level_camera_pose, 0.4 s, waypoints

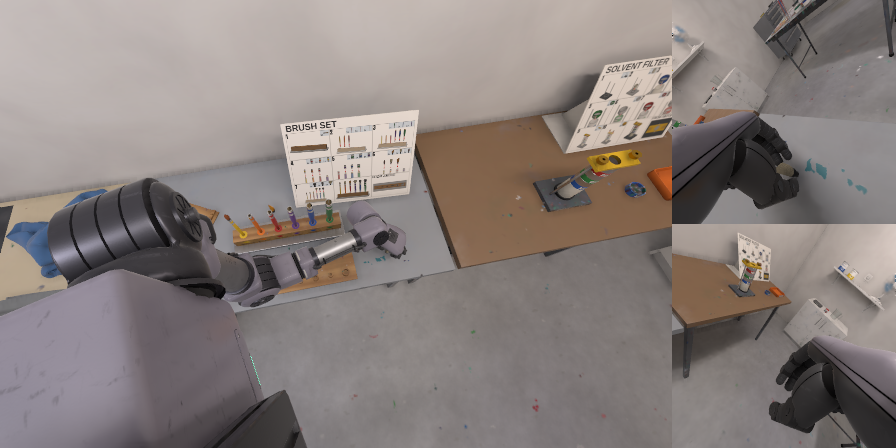R 388 565 -214, 0 100 1, 90 0 44, 24, tips 15 27 124, 22 66 125, 5 66 125, -11 40 66, -27 38 60. L 171 873 257, 5 99 11, -91 0 41, 25, tips 15 -27 124, 22 -67 125, 5 -67 125, -11 -40 66, -27 -38 59. Base. Head 64 68. Camera 1684, 0 93 37, 100 0 0
R597641196500600501590500544024t500500500i500500500m500500500r500500500l500500500 L543718314505599511409500541025t500500500i500500500m500500500r500500500l500500500 B500500500 E500500

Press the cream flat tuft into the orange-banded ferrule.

Rt500499500m500501500l500500499 L543718314505599511409500541012t500493500i500508500m500508500l500500499
